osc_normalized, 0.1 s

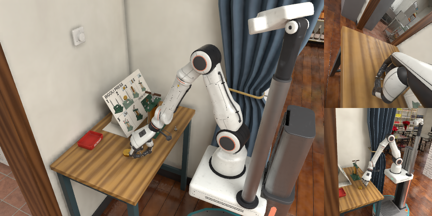R 524 12 865, 9 -11 -99, 69 73 -2, 2, tips 24 51 154, 25 83 156, 9 64 89, -15 61 79, -31 59 72. Base. Camera -30 911 1889, 36 -75 -55, -90 -43 0

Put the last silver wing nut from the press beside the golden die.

[0.001, -0.001, -0.027, 0.000, 0.000, 0.000, 1.00, 0.000, 0.000, 0.000, 0.000, 0.000, 0.000, 0.000, 0.000, 0.000, 0.000, 0.000, 0.000, 0.000, 0.000, 0.000, 0.000, 0.000, 0.000]
